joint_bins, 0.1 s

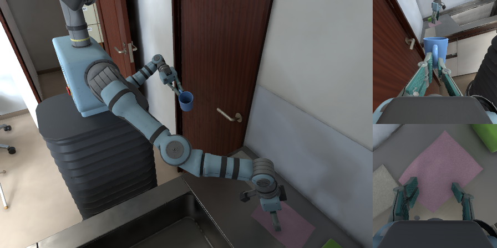R joints 29 60 41 54 -69 -6, 378 -677 29, 32 -17 -93, -58 -82 -5, 78. L joints 24 2 95 73 -98 -78, 411 5 132, 2 -94 -34, -96 7 -26, 10. Torso joints 357. Camera -91 -896 745, 40 67 -62, 86 -51 0

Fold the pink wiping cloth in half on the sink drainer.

129 127 126 127 129 127 165 128 128 128 128 128 128 0 128
